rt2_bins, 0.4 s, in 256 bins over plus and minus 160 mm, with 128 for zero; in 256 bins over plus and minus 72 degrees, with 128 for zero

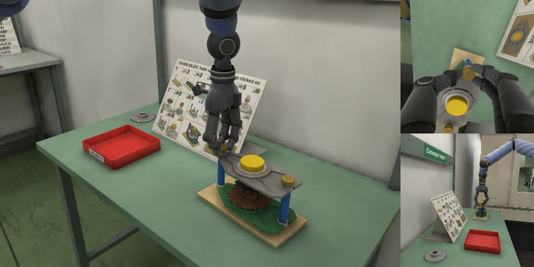R 295 -716 154, 0 0 -100, 88 -48 0, 17, tips 0 -20 175, 15 19 177, -15 20 178. Base. Camera -477 -731 562, 90 8 -44, 9 -100 0

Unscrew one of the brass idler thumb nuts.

0 128 125 128 128 128 200 252 128 128 128 128 128 128 128 128 128 128 128 128
